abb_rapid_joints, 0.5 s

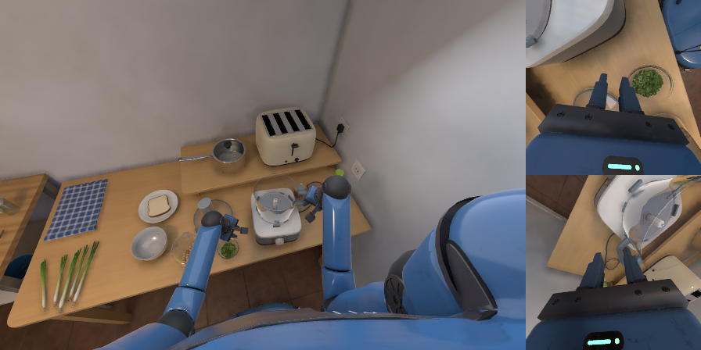R joints 17 -4 125 7 -104 26, 439 -297 280, 30 2 -95, 61 76 21, 36. L joints -21 7 80 12 -72 69, 484 8 104, 16 -28 -95, -74 60 -30, 24. Torso joints 843. Base. Camera 104 -18 981, 59 -15 -79, -25 -97 0
T_ROB_R: MoveAbsJ [16.7,-3.9,124.7,6.6,-104.3,26.2], vmax, fine, tool0;
T_ROB_R: g_MoveTo 36.1;
T_ROB_L: MoveAbsJ [-21.5,6.8,79.8,12.5,-72.1,68.9], vmax, fine, tool0;
T_ROB_L: g_MoveTo 24.0;
Set_torso [842.7];
Set_base [0.0,0.0,0.0];

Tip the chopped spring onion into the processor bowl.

T_ROB_R: MoveAbsJ [24.9,-4.6,123.3,8.0,-101.9,0.7], vmax, fine, tool0;
T_ROB_L: MoveAbsJ [-22.5,15.2,68.6,6.3,-81.2,82.5], vmax, fine, tool0;
Set_base [-0.2,-0.1,0.0];
